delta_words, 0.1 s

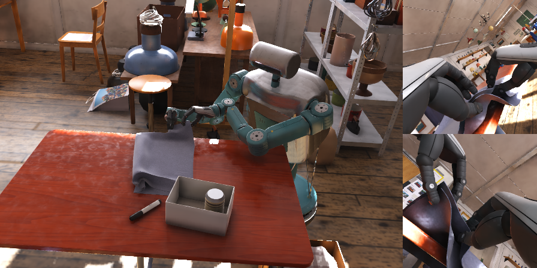R -103 907 1537, -4 28 -96, -1 -96 -28, 0, tips 17 38 125, 21 49 125, 5 48 126. L -31 887 1538, -65 69 -31, 63 72 30, 17, tips 15 -31 124, 21 -63 126, 4 -63 125. Camera 1684, 2 52 85, 100 -5 0

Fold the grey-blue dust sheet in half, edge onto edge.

Rt500516494i499493496m500495497 L right 0 open 1t500500500i500500500m500499500
